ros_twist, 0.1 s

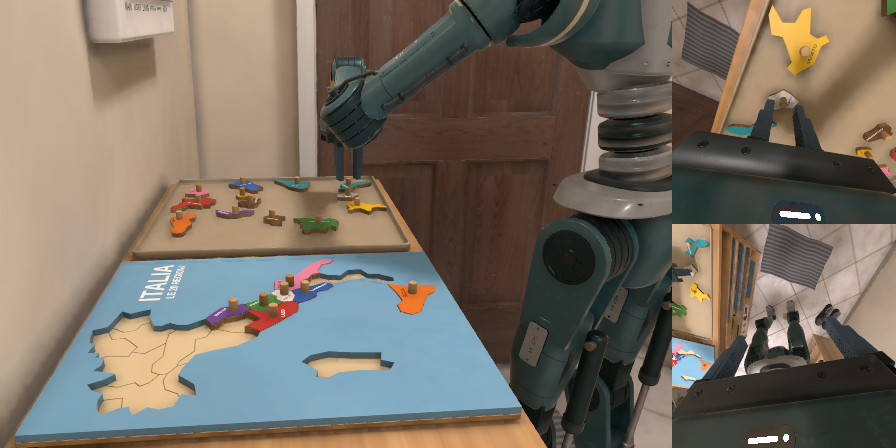R 332 -120 386, 0 0 -100, 0 -100 0, 110. L 477 212 61, -1 0 -100, 25 97 0, 27. Base. Camera -531 973 375, 77 -55 -32, -59 -81 0

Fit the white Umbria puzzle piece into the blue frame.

right_twist: {linear: {x: 0.000, y: 0.000, z: 0.000}, angular: {x: 0.00, y: 0.00, z: 0.00}}
right_gripper: {position: 0.110}
left_twist: {linear: {x: -0.006, y: 0.004, z: -0.011}, angular: {x: 0.00, y: 0.00, z: 0.00}}
left_gripper: {position: 0.027}
cmd_vel: {linear: {x: 0.000, y: 0.000}, angular: {z: 0.00}}
